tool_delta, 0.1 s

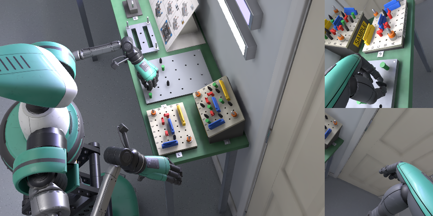R -70 1312 603, 0 100 0, 99 0 14, 96, tips 15 -12 123, 21 106 124, 4 106 125, -13 107 122, -28 104 102. L -135 1633 1174, 3 100 -2, -76 3 65, 2, tips 15 -34 124, 16 -58 126, 6 -44 74, -10 -40 66, -21 -39 60. Base. Camera 1652, -4 84 55, 100 4 0

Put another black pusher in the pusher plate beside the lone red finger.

R500500500t500500500 L500500500500500500498t501496499i501505498m500500499r500500499l500500499 B500500500
